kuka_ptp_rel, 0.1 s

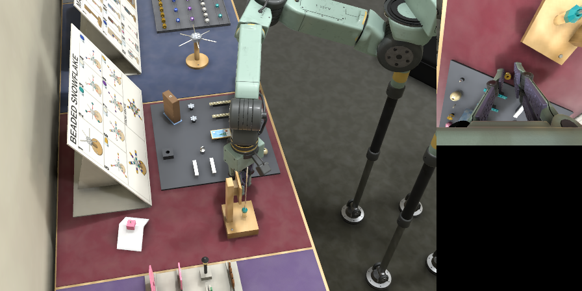R joints 27 103 -95 104 -79 82 -41, 678 208 12, 0 0 -100, 89 45 0, 19. Torso joints 616. Base. Camera 878 1019 1110, -11 -65 -75, -98 17 0

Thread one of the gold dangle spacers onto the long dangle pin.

GRIP(9.7)
